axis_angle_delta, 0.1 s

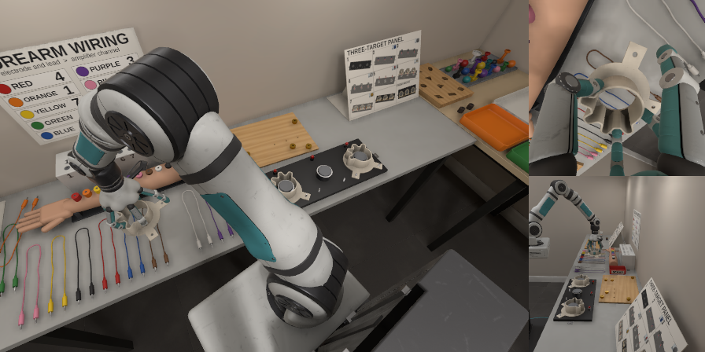R 540 228 116, 0 1 -100, -88 47 1, 73, tips 0 -44 146, 89 -29 145, 26 37 146, -26 37 146, -89 -29 146. Base. Head -37 54. Camera 1 144 816, 47 -36 -80, -60 -80 0

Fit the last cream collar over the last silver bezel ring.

position: -1.6 -5.3 0.1; rotation: -0.04 0.03 -1.00 5.5; gripper: 5.8; thumb: 0.0 2.6 -1.0; index: 0.0 0.0 0.0; middle: -1.5 -2.0 -0.8; ring: 1.6 -2.0 -0.8; little: 0.0 0.0 0.0
base: 0.0 0.0 0.0
head: 0.2 -0.1
